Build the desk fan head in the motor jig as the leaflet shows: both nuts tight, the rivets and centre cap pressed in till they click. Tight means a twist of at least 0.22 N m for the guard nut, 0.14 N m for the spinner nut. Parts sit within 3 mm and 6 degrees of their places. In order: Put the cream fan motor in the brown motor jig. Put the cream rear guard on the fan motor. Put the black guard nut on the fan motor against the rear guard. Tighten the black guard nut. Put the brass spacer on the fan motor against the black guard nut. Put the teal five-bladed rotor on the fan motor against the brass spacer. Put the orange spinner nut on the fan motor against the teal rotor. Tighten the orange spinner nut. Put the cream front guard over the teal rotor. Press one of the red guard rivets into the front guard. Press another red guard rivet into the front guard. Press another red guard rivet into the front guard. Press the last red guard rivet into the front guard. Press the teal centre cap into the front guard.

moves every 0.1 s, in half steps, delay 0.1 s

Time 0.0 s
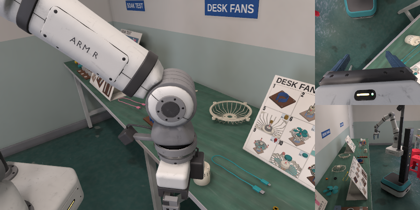C527 R496592330500600500524500597110e421479337

hold
B500500502
B500500506
B500500513
B500500522
B500500531
R501500502 B500501539
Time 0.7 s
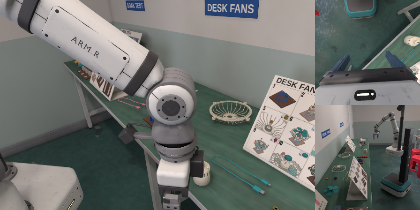C527 R496592331499600500523500597110e421479338

R501500502 B500501548
B501501556
B501502564
B501502572
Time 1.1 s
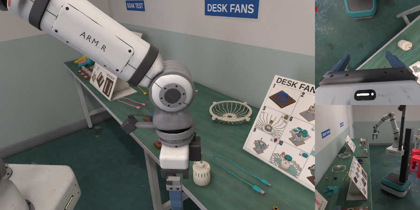C527 R497592341500600500514500599110e422479341

R499500503 B501503580
B501504586
B501505594
B501506599
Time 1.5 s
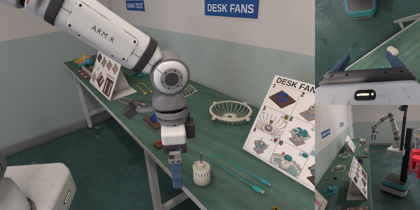C527 R496592359499600500500500600110e421479348

R500500500 B500507604
B501509606
R501500502500498500500 B501511607
B500512610
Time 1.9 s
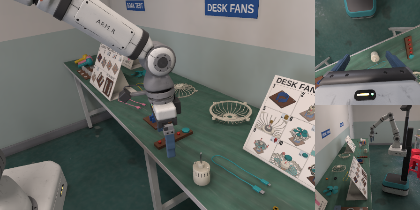C527 R490592384500600500478500598110e420479357

B499513614
B499516613
B499518614
R500500500 B499518618
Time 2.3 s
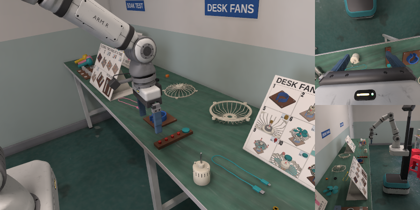C527 R478592410500600500455500589110e417479366

B500521617
B501524611
B498522610
B499525611
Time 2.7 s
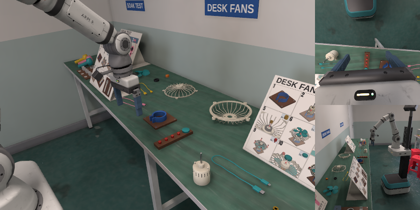C527 R458592436500600499432500574110e410479376

B504532596
B502528587
B501526593
B505532589
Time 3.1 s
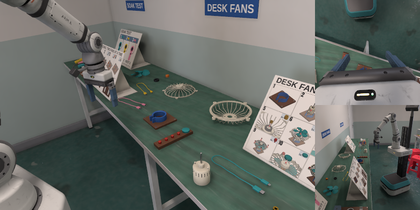C527 R430593454500600499415500552110e400479383

B505532585
B503529587
B507533580
B507536566
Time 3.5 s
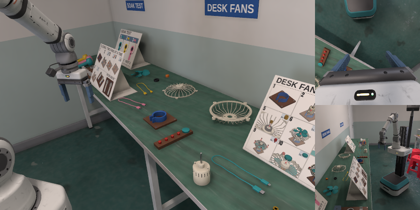C527 R403591461500600500405500530110e391479388

B504531557
R512492487 B504533559
B505537549
B502535547
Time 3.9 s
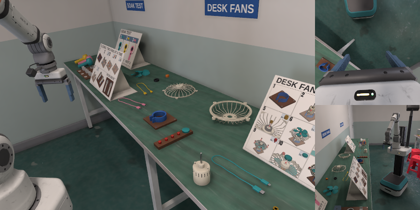C527 R382591466500600500401500512110e383479391

B501535548
B502537540
R493504505500502500500 B501538536
B500537531
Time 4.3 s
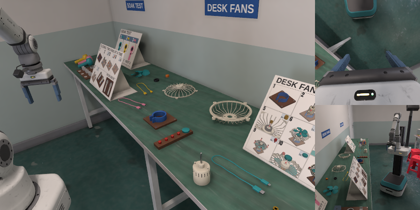C527 R367592467500600500400500500110e378479393

R505496496 B501538523
R501500502 B501540513
hold
hold
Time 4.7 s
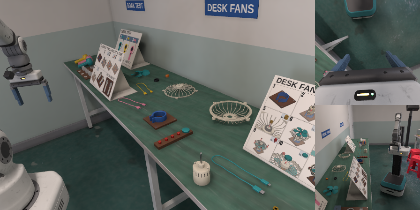C527 R358592467500600500400500494110e375479393

hold
hold
hold
hold
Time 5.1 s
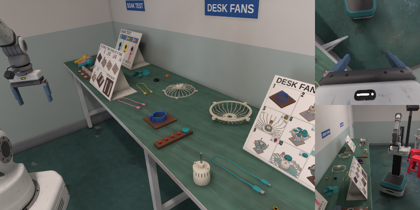C527 R359592468500600500400500494110e375479394

hold
hold
B501500500
B504500497
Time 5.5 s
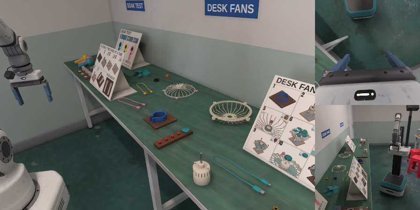C527 R359592468500600500400500494110e375479394

B508500492
B513500490
B521500478
B528499466
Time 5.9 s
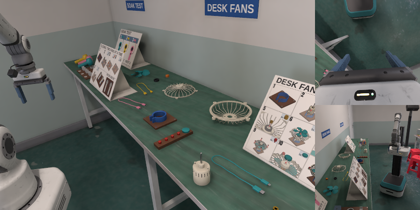C527 R360591472500600500400500495110e375479398

R501502504 B534498452
R503500501 B539497442
B544496434
R503502503 B548494429
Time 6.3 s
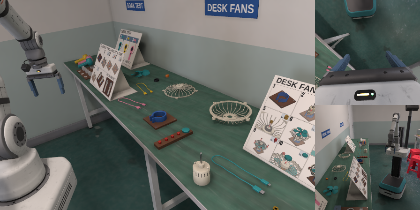C527 R368591488500600500400500501110e377479411

B552493424
B555491422
R503500501 B556490425
B555490428
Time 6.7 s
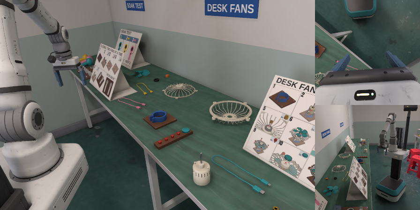C527 R389592510500600500401500517110e386479432

B556488436
B554487446
B551487451
B548485460
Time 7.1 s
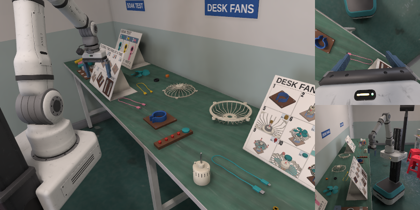C527 R415592529500600500406500534110e398479452

B544484469
B538484472
R495498498 B534482477
B528482484
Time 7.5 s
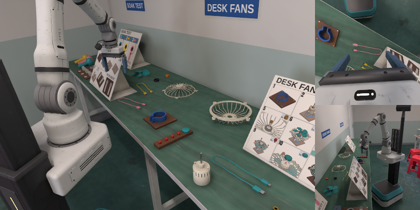C527 R434592541500600500410500545110e410479468

B521482489
B514481496
hold
hold
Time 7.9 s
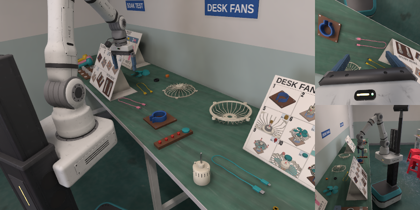C527 R444592547500600500413500549110e416479476

R497498497
R497498499
hold
hold
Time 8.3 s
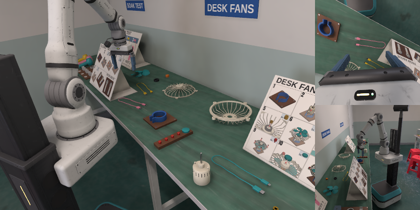C527 R443592548500600500412500548110e416479477

hold
hold
hold
R519504459500506500500 B500500500
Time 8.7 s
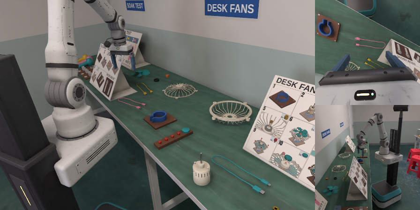C527 R442592548500600500412500548110e416479477

R541506419500510500497
R555510398500514500500
R552510401500514500495
R547510399500514500500
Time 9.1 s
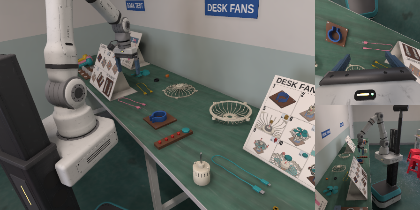C527 R450593533499600500416499554105e417477470

R548508396499514498500
R549506393499514498500
R549506393497514499496
R554506394498514501500
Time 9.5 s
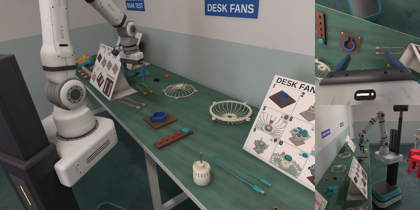C527 R460595512499600501422499562101e416474460

R555506393497514499500
R552506395499512498500
R548508396497512499497
R549512400497514499500
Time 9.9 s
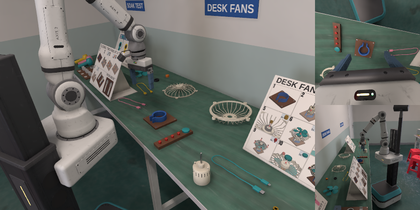C527 R470596491499600501428499569098e415473453

R554514400497514499500
R555512398499514498500
R555506393497514499497
R553504392497514499507
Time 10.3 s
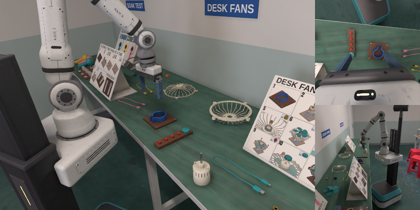C527 R480599471500600501435499576095e418474450

R555502393497514499500
R555504393498514501500
R558506394498514501496
R556508395497514499500
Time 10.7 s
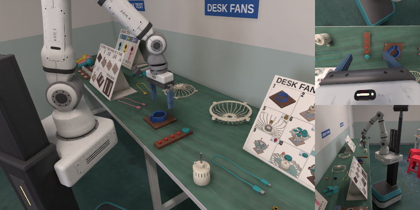C527 R491599450499600501443499582095e424475446

R554508396497512499494
R552506395497512499500
R552506395498514501500
R553510392497514499500
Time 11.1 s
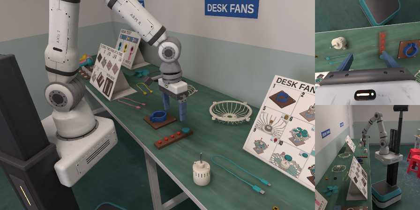C527 R501601429499600500450499587089e434477441

R555512391497514499497
R555512393499514498500
R552512397500514500500
R543524411498512501500
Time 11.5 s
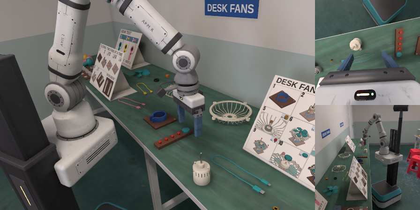C527 R512603408500600501459499591086e444482432

R533534431498508501500
R518528462
R507512485499502498503
hold
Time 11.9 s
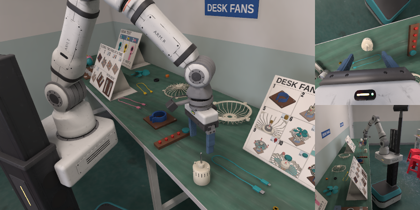C527 R517608396499600500463499593086e453488424

hold
hold
R501498502500500500496
hold
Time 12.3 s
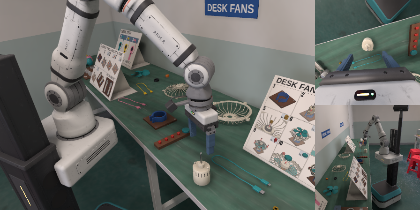C527 R517608396500600500464500593089e453488424

hold
hold
R500532500500500500495
R497564499498500501490
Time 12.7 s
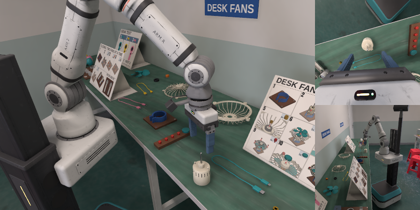C527 R517608397500600500464500593081e453488424

R497586497
R499584496
R497576497
R497566499
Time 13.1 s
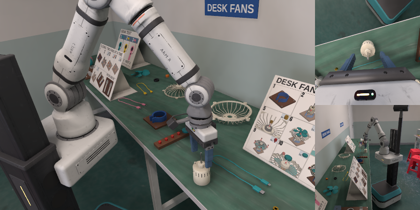C527 R517624396499600499464500593075e461494420

R500558500
R501550502500500500503
R502532499
R500512500
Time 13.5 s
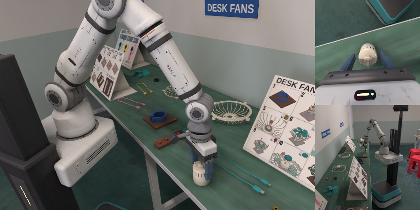C527 R517636396499600499464500593075e468500417

R500500500500500500496
R498498501500500500463
R500500500
hold
